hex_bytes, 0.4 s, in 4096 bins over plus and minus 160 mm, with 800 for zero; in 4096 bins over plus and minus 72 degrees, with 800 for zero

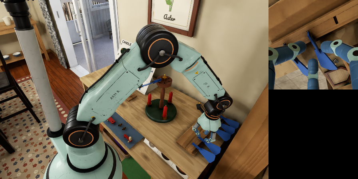R 325 658 463, 4 100 3, 96 -3 -27, 27, tips 0 -22 147, 19 11 146, -19 10 146. Base. Camera 735, -1 62 79, 100 2 0

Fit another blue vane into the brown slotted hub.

7FA7FF8407FD8027EECDB800800800800800800800800800800800800
